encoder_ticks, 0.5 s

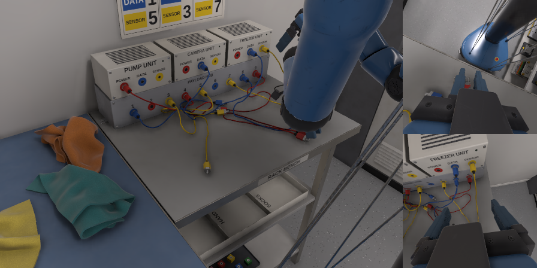R joints 8 5 120 4 -93 -6, 543 -263 215, 53 0 -85, -1 -100 0, 94. L joints -46 18 73 22 -103 -117, 308 -143 44, -41 -10 -91, -25 97 0, 23. Torso joints 800. Base. Camera -162 613 629, 65 -48 -59, -58 -82 2
2135,2099,3412,2092,995,1979,94,1520,2252,2873,2300,880,720,23,800,0,0,2048

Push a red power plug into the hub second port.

2135,2099,3412,2092,995,1979,94,1518,2248,2868,2301,892,723,23,800,0,0,2048
